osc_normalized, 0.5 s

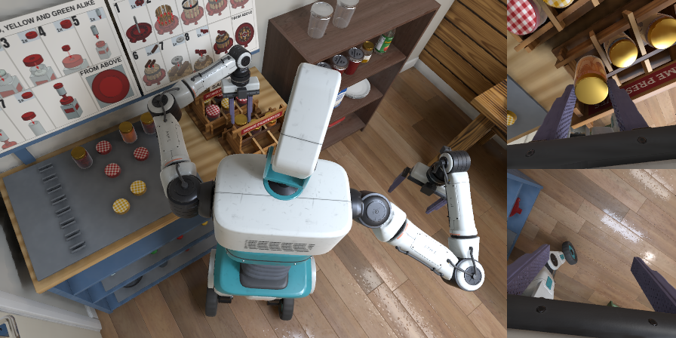R 190 -484 1007, 0 0 -100, -50 -86 0, 128. L 487 115 989, -24 -7 -97, 23 -97 1, 50. Base. Camera -311 116 2054, 48 -5 -88, 4 -100 8

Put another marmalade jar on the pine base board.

[0.000, 0.000, 0.000, 0.000, 0.000, 0.000, -1.00, -0.046, 0.006, -0.036, 0.002, -0.014, 0.000, 0.30, 0.000, 0.000, 0.000]
